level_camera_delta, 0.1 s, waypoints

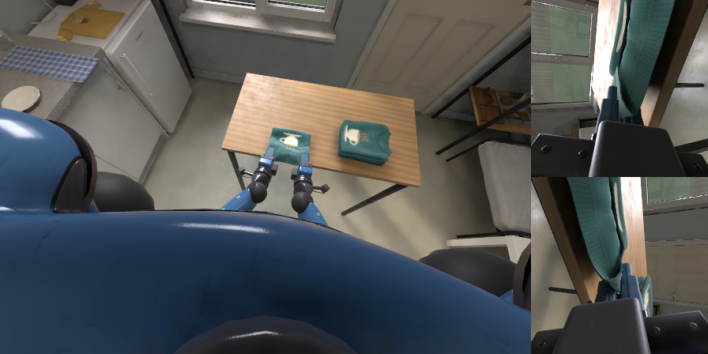R 162 715 362, 16 34 92, 5 -94 34, 9. L 24 715 394, 25 34 91, -9 94 -33, 8. Base. Camera 1620, 0 93 36, 100 0 0

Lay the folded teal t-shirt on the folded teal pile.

R502478509492500502498 L502479507492500502496 B500500500
